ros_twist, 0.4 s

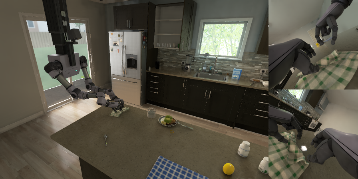R 677 -46 69, 28 28 -92, 80 46 39, 36, tips 15 21 124, 23 72 125, 5 72 125, -11 40 66, -27 38 60. L 661 49 43, 56 -37 -74, -69 30 -66, 37, tips 15 -21 124, 23 -72 125, 5 -73 125, -11 -40 66, -27 -37 59. Base. Camera 1329 -1248 852, -34 86 -37, 93 36 0

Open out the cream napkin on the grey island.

right_twist: {linear: {x: 0.000, y: -0.001, z: 0.010}, angular: {x: 0.18, y: -0.28, z: -0.04}}
right_gripper: {position: 0.036}
right_thumb: {thumb_x: 0.000, thumb_y: 0.000, thumb_z: 0.000}
right_index: {index_x: 0.000, index_y: 0.000, index_z: 0.000}
right_middle: {middle_x: 0.000, middle_y: 0.000, middle_z: 0.000}
right_ring: {ring_x: 0.000, ring_y: 0.000, ring_z: 0.000}
right_little: {little_x: 0.000, little_y: 0.000, little_z: 0.000}
left_twist: {linear: {x: -0.004, y: 0.010, z: 0.041}, angular: {x: 0.05, y: 0.15, z: -0.11}}
left_gripper: {position: 0.037}
left_thumb: {thumb_x: 0.000, thumb_y: 0.000, thumb_z: 0.000}
left_index: {index_x: 0.000, index_y: 0.000, index_z: 0.000}
left_middle: {middle_x: 0.000, middle_y: 0.000, middle_z: 0.000}
left_ring: {ring_x: 0.000, ring_y: 0.000, ring_z: 0.000}
left_little: {little_x: 0.000, little_y: 0.000, little_z: 0.000}
cmd_vel: {linear: {x: 0.000, y: 0.000}, angular: {z: 0.000}}
